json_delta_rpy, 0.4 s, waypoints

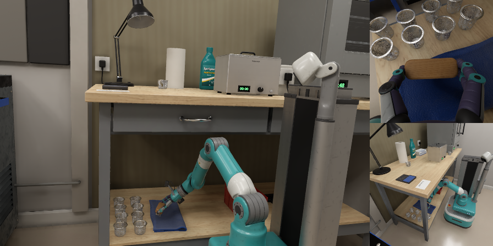R 297 -459 317, 69 -23 -68, -35 -94 -4, 88, tips 0 -52 123, 10 50 124, -10 51 124. Camera 546 859 976, -25 -95 -16, -97 25 5

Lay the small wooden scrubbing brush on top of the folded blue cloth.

{"arm": {"position": {"x": -33.6, "y": -51.3, "z": -18.0}, "rotation": {"roll": 2.1, "pitch": 11.4, "yaw": -8.2}, "grip": 0.70, "thumb": {"thumb_x": 0.0, "thumb_y": 25.3, "thumb_z": 0.2}, "index": {"index_x": 0.0, "index_y": -20.6, "index_z": 0.8}, "middle": {"middle_x": 0.0, "middle_y": -21.7, "middle_z": 0.9}}}
